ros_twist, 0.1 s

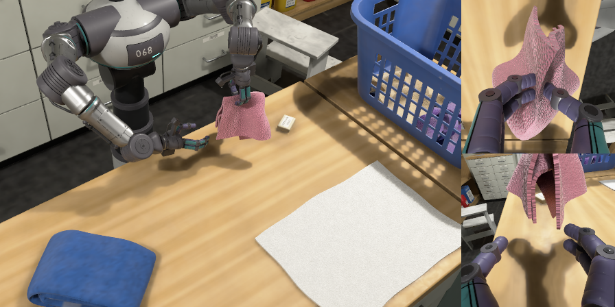R 398 -29 93, 7 98 -21, 100 -7 0, 48, tips 0 -32 96, 8 27 97, -8 27 97. L 420 70 171, -1 0 -100, -100 9 1, 3, tips 0 8 94, 8 -6 95, -8 -6 95. Camera 1234 -649 1076, -53 46 -71, 61 79 5

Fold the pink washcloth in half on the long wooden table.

right_twist: {linear: {x: -0.015, y: 0.026, z: 0.011}, angular: {x: 0.00, y: 0.00, z: 0.05}}
right_gripper: {position: 0.038}
right_thumb: {thumb_x: 0.000, thumb_y: 0.022, thumb_z: 0.001}
right_index: {index_x: 0.000, index_y: 0.000, index_z: 0.000}
right_middle: {middle_x: 0.000, middle_y: 0.000, middle_z: 0.000}
left_twist: {linear: {x: 0.000, y: 0.000, z: 0.000}, angular: {x: 0.00, y: 0.00, z: 0.00}}
left_gripper: {position: 0.000}
left_thumb: {thumb_x: 0.000, thumb_y: 0.000, thumb_z: 0.000}
left_index: {index_x: 0.000, index_y: 0.000, index_z: 0.000}
left_middle: {middle_x: 0.000, middle_y: 0.000, middle_z: 0.000}
